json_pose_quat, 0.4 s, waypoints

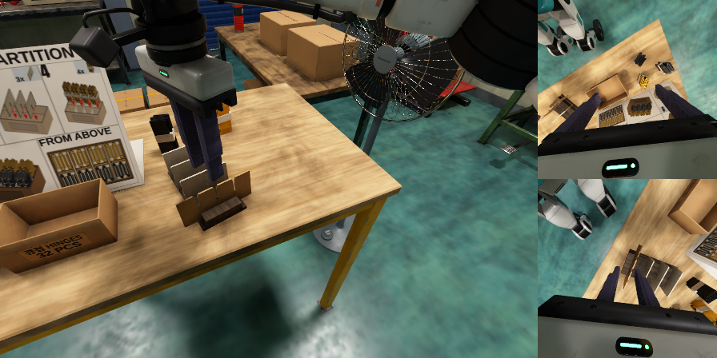R 450 80 153, 0 0 -100, 71 71 0, 35. L 376 462 256, 0 0 -100, 0 100 0, 128. Base. Head -3 45. Camera 151 -4 415, 71 -4 -71, -5 -100 0
{"right": {"position": [0.450, 0.080, 0.153], "rotation": [0.000, -0.384, -0.923, 0.002], "gripper": 0.035}, "left": {"position": [0.376, 0.462, 0.256], "rotation": [0.000, 0.000, 1.000, 0.000], "gripper": 0.128}, "base": [0.000, 0.000, 0.000], "head": [-0.053, 0.786]}

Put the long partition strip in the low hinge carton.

{"right": {"position": [0.472, 0.083, 0.130], "rotation": [-0.002, -0.474, -0.880, 0.001], "gripper": 0.026}, "head": [-0.050, 0.786]}
